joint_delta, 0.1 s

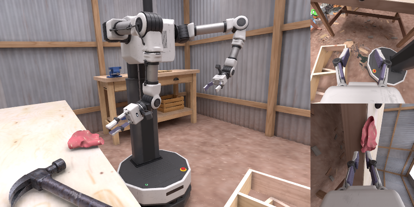R joints 90 -4 98 80 71 98, 472 -422 795, 18 -93 -34, 7 -33 94, 19. L joints 105 51 119 58 -43 -11, 339 253 852, 15 -89 -43, -99 -17 0, 70. Torso joints 702. Camera 1146 -615 1035, -84 49 -22, 51 86 -6

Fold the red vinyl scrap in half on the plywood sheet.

R498499498501505502503 L500500500500500501500
